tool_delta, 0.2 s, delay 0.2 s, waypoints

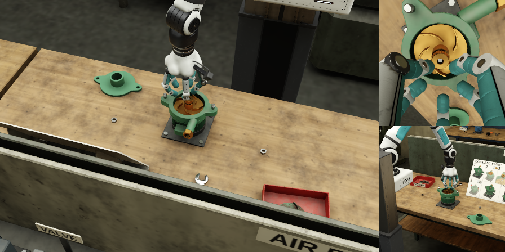R -11 931 937, 0 100 0, -98 0 17, 42, tips 0 -29 146, 27 -9 146, 18 22 146, -16 25 147, -24 -14 146. Base. Camera 1090, 1 76 65, 100 -1 0

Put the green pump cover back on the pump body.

R453593500500500468520t500490501i511497501m504509500r493507500l487502500 B500500500
